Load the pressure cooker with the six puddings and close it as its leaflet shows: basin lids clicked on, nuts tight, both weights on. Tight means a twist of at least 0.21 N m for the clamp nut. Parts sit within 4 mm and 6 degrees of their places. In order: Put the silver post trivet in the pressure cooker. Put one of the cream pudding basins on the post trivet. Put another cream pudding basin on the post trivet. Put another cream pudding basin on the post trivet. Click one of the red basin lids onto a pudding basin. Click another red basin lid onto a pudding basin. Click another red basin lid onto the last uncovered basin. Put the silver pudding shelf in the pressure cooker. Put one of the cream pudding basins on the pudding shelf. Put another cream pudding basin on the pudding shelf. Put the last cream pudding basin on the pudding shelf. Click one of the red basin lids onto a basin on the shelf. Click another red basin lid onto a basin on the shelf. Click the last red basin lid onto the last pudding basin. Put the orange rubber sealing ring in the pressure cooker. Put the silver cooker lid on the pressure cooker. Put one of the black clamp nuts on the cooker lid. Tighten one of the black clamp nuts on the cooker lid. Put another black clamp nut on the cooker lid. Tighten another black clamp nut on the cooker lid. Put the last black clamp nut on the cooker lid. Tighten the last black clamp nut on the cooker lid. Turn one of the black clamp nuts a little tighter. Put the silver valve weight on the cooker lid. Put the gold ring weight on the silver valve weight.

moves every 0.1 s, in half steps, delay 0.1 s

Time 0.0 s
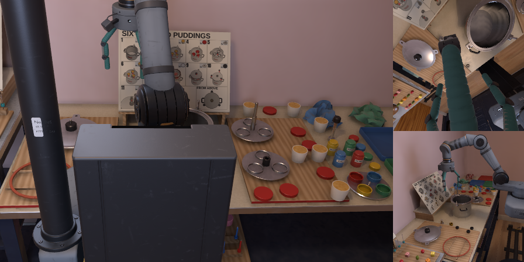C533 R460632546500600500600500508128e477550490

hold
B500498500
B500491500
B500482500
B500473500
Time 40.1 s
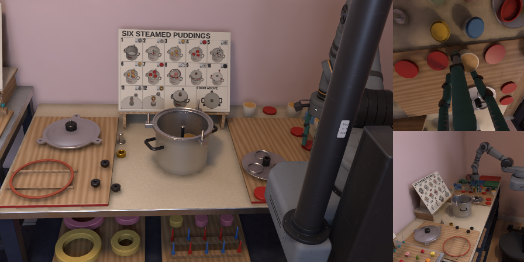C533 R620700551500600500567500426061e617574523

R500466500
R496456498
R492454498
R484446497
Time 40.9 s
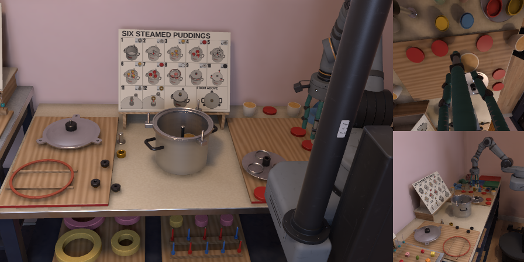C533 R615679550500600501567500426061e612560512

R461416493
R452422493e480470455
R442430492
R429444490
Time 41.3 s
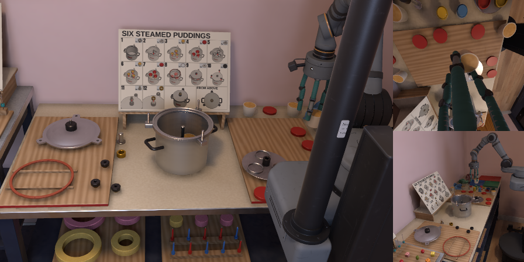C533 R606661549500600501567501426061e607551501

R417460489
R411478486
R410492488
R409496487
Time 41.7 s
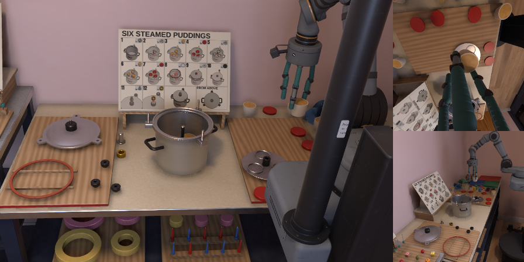C533 R588651546500600500567500426061e598548496

R407498486
R407498486
R409500487
R409500487
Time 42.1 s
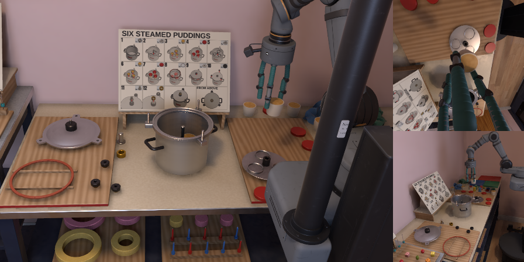C533 R568651544500600500567500425061e586549495

R409500487
R408500485500502500500
R407500486
R407500486
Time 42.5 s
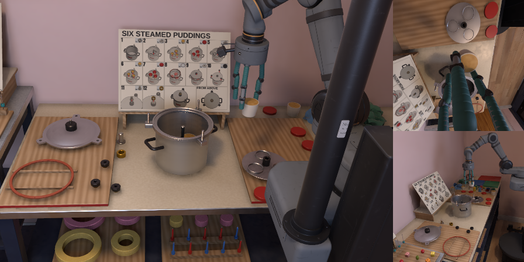C533 R547651541501600500566500425061e574551496

R407498486
R405498485
R405500485
R408500485
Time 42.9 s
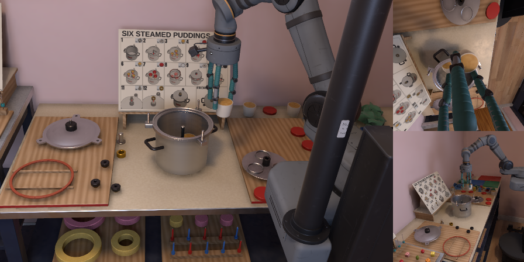C533 R526651538501600500566499425061e560555496

R414502485
R431516491
R450532494
R475542497
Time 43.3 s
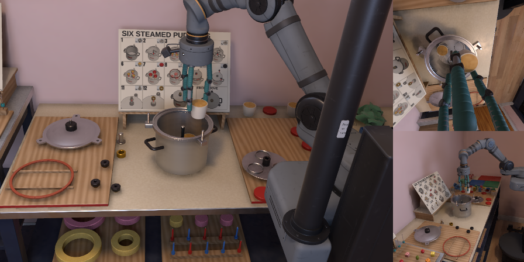C533 R508652535501600500566499425061e547561496

R494544499
R500536500
R500524500
R500514500
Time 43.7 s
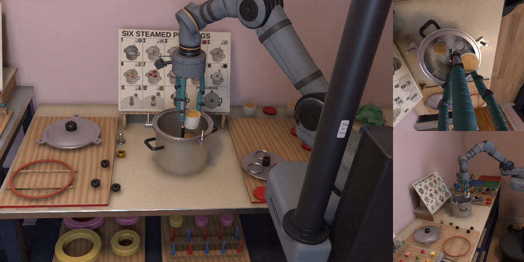C533 R504662535501600500566500425061e543565497

hold
hold
hold
hold
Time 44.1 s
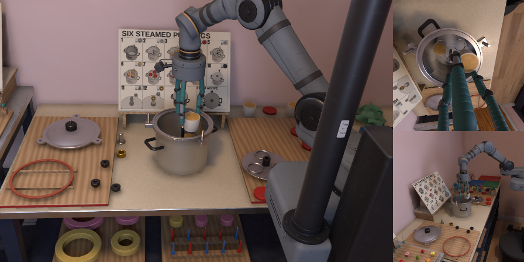C533 R504664535500600500566500425061e543566498

R500516500
R501532503
R501542503
R502546501
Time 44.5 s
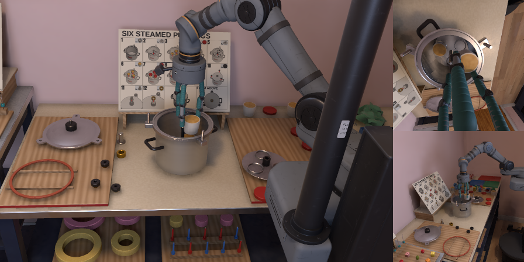C533 R504667535500600500566500425061e542567499

R501546498
R501544498
R500544500
R501544503
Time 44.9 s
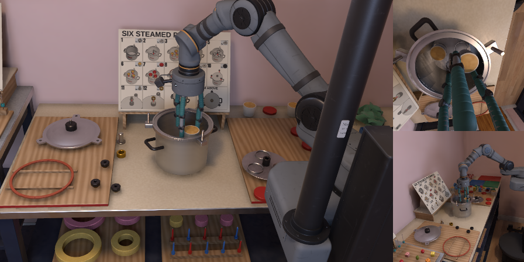C533 R504677535500600500566500425061e540572501

R501544503
R502544501
R502542501
R500540500
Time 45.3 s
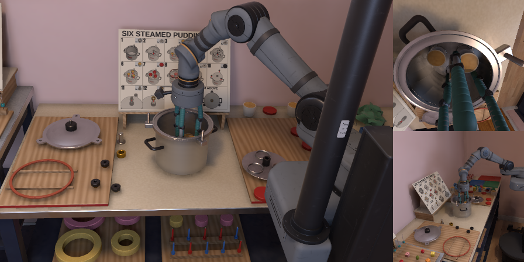C533 R505688536501600500566500425061e538577504

R500532500
R501522498
R501510498
R501502498
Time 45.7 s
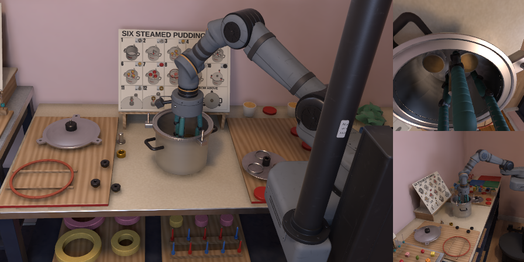C533 R505695536500600500566500425061e536582505

hold
hold
R500500500
R498502499
R498504499
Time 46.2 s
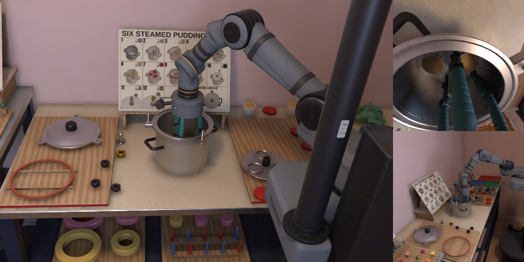C533 R505696536500600500566500425061e536582505

R499504497
R499504497
R498504499
R500504500
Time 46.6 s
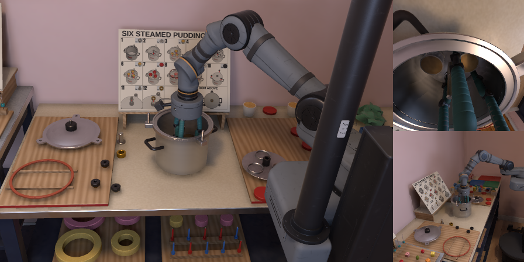C533 R504697535500600500566500425061e535582505

hold
R501502498
R501504498
R500504500
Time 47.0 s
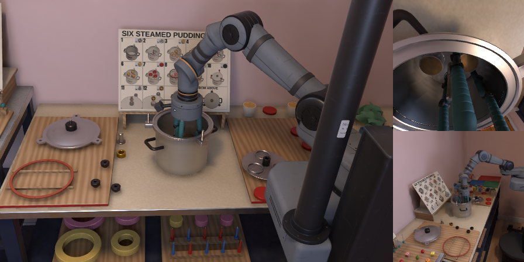C533 R504698535500600500566500425061e535583505

R500504500
R500506500
R500500500
hold
hold
